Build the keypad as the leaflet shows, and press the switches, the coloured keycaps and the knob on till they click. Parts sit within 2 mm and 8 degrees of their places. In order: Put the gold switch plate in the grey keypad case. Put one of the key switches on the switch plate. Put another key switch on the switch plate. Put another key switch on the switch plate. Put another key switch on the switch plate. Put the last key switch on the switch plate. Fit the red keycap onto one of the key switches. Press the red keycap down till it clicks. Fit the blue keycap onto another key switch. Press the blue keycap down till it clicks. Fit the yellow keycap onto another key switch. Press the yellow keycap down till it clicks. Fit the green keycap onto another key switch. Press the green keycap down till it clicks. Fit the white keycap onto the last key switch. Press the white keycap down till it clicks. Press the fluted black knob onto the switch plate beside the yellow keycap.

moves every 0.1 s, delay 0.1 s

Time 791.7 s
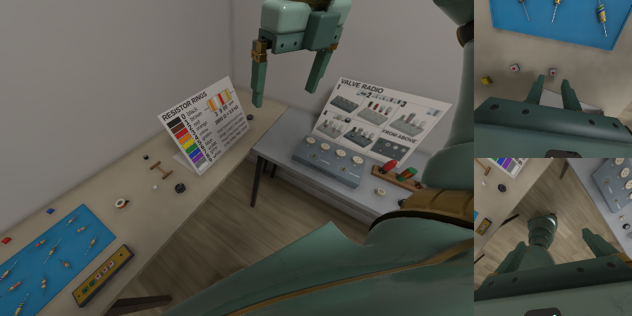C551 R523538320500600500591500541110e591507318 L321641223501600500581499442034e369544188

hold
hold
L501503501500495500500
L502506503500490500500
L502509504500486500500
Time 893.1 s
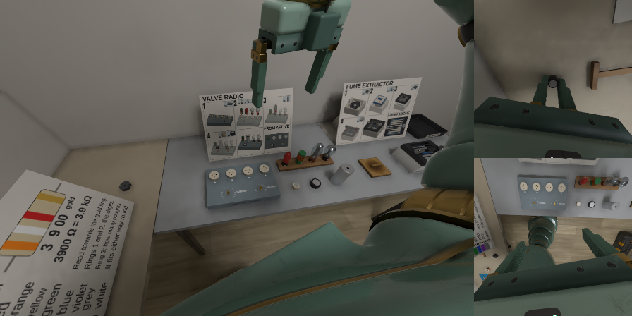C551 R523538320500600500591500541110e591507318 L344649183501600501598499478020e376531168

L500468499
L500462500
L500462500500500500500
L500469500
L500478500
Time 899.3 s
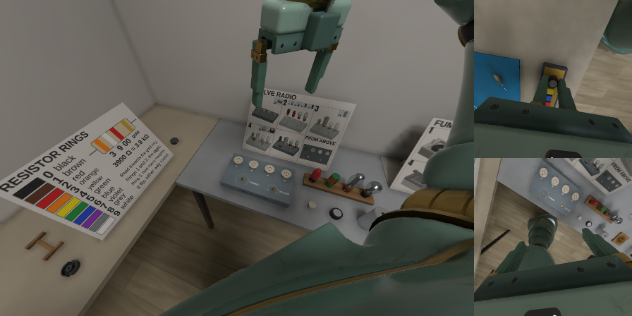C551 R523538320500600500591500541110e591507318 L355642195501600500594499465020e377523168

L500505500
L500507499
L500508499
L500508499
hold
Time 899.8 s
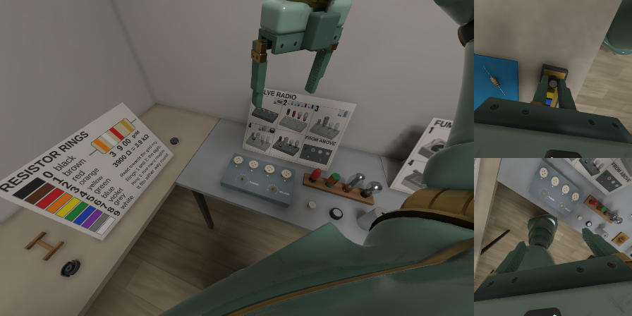C551 R523538320500600500591500541110e591507318 L355645195501600500594499465020e377525169

hold
L500502499500500500500
L500500499
L500499499
hold
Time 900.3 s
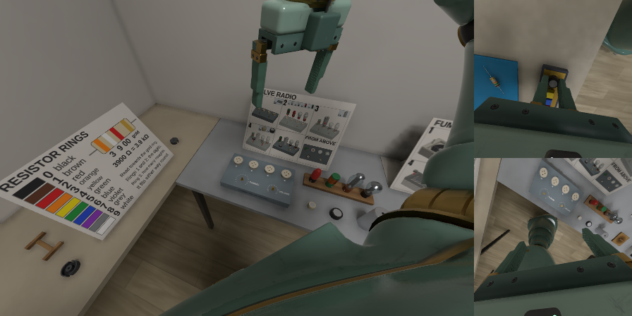C551 R523538320500600500591500541110e591507318 L355645195501600501594499465020e377525169

hold
L500499499500500500514
L500499499500500500508
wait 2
L500495500
L500486500
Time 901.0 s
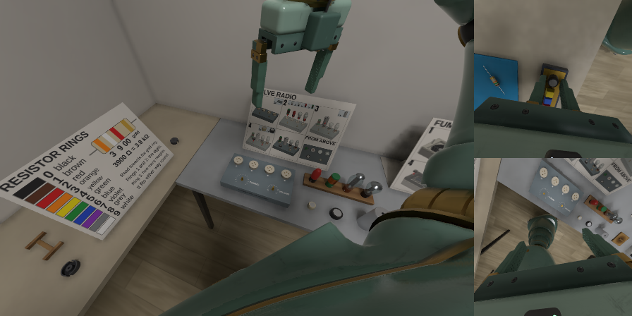C551 R523538320500600500591500541110e591507318 L355644195501600501594499465028e377525169

L502473500
L506459500
L512458501500500500540
L520470503500500500540e516475491
L523484503500500500540
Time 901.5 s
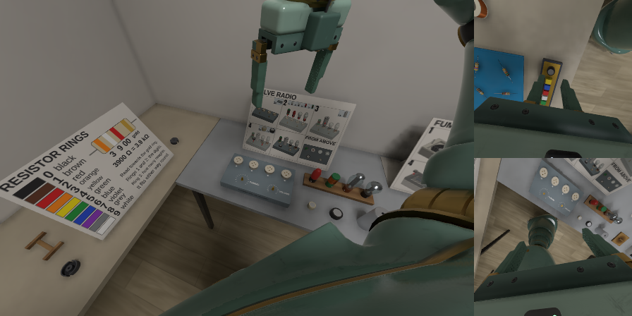C551 R523538320500600500591500541110e591507318 L358629195500600501594500465049e382513165

L521494503500500499532
L515499502
hold
hold
hold
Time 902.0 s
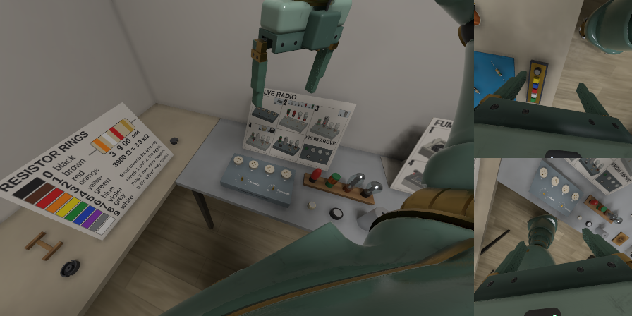C551 R523538320500600500591500541110e591507318 L366625196501600500594499465100e386508163

hold
hold
hold
hold
hold
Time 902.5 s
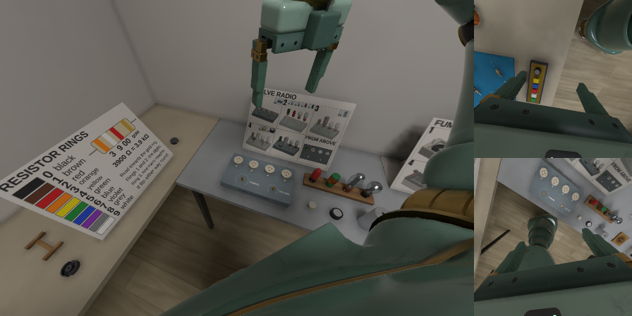C551 R523538320500600500591500541110e591507318 L366625196501600500594499465100e386508163

hold
hold
hold
hold
hold
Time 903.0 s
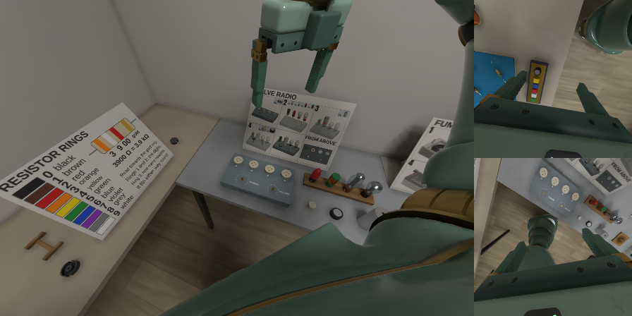C551 R523538320500600500591500541110e591507318 L366625196501600500594499465100e386508163

done
